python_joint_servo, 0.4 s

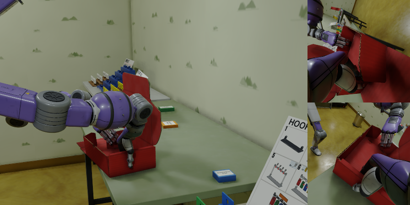R joints 99 22 -73 49 -83 80 97, 595 -124 834, 6 -17 -98, -25 95 -18, 3, tips 16 34 124, 18 53 124, 4 52 123, -13 50 121. L joints 56 31 -26 96 60 -63 -73, 582 138 836, 55 4 -84, -7 100 0, 0, tips 15 -36 124, 21 -49 125, 4 -51 123, -13 -50 121. Torso joints 407. Base. Camera 344 -1296 1305, 28 94 -21, 96 -29 -3
right.servo_j([1.725, 0.383, -1.281, 0.855, -1.451, 1.405, 1.685])
right.gripper.move(0.003)
right.move_thumb(0.016, 0.034, 0.124)
right.move_index(0.018, 0.053, 0.124)
right.move_middle(0.004, 0.052, 0.123)
right.move_ring(-0.013, 0.050, 0.121)
left.servo_j([0.985, 0.549, -0.456, 1.673, 1.049, -1.104, -1.271])
left.gripper.move(0.000)
left.move_thumb(0.015, -0.036, 0.124)
left.move_index(0.021, -0.049, 0.125)
left.move_middle(0.004, -0.051, 0.123)
left.move_ring(-0.013, -0.050, 0.121)
torso.move(0.407)
base.move(0.000, 0.000, 0.000)

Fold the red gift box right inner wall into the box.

right.servo_j([1.704, 0.363, -1.293, 0.793, -1.468, 1.383, 1.648])
right.gripper.move(0.000)
right.move_thumb(0.019, 0.067, 0.108)
right.move_index(0.020, 0.035, 0.116)
right.move_middle(0.005, 0.044, 0.119)
right.move_ring(-0.011, 0.045, 0.119)
left.servo_j([0.990, 0.544, -0.458, 1.665, 1.048, -1.106, -1.270])
left.move_thumb(0.018, -0.052, 0.118)
left.move_index(0.020, -0.044, 0.123)
left.move_middle(0.004, -0.051, 0.124)
left.move_ring(-0.012, -0.043, 0.117)
torso.move(0.406)
